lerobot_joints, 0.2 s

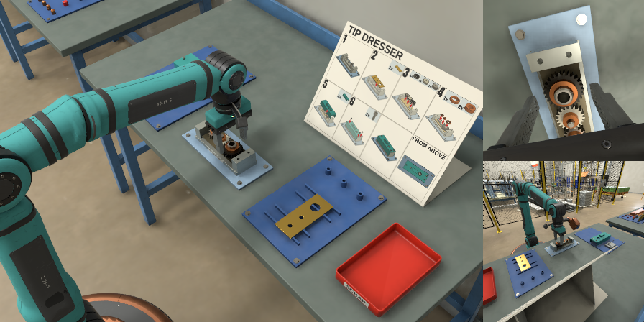R joints 15 -2 106 0 76 -85, 608 -150 69, 0 0 -100, -94 35 0, 68. Camera -177 -740 1018, 56 40 -72, 52 -85 -7
{"j1.pos": 15.4, "j2.pos": -2.3, "j3.pos": 106.5, "j4.pos": 0.2, "j5.pos": 75.5, "j6.pos": -85.1, "grip.pos": 62}

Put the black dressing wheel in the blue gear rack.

{"j1.pos": 15.4, "j2.pos": -1.8, "j3.pos": 108.5, "j4.pos": 0.2, "j5.pos": 73.1, "j6.pos": -85.1, "grip.pos": 62}
